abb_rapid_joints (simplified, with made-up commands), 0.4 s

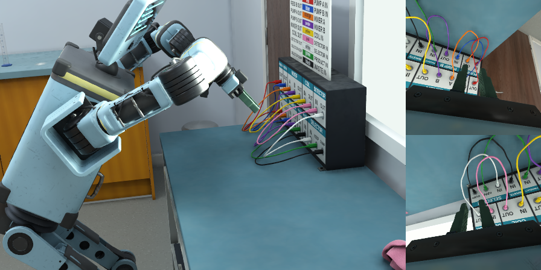R joints 153 32 -100 112 -103 85 -91, 562 -130 1062, 64 -10 -76, 16 99 0, 24. L joints 152 44 -95 123 -103 93 -90, 516 197 1064, 62 15 -77, -23 97 1, 24. Torso joints 342. Base. Camera 216 -1773 1540, 11 94 -32, 99 -13 -6
T_ROB_R: MoveAbsJ [152.7,31.8,-100.1,111.8,-103.5,85.2,-91.3], v10, fine, tool0;
T_ROB_R: g_MoveTo 23.8;
T_ROB_L: MoveAbsJ [151.5,44.0,-94.8,123.2,-102.8,92.9,-89.9], v10, fine, tool0;
T_ROB_L: g_MoveTo 23.8;
Set_torso [341.7];
Set_base [0.0,0.0,0.0];

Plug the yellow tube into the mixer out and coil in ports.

T_ROB_R: MoveAbsJ [154.9,42.7,-96.6,126.4,-100.9,92.8,-85.5], v300, fine, tool0;
T_ROB_L: MoveAbsJ [152.5,44.6,-93.7,128.6,-100.9,95.6,-84.7], v80, fine, tool0;
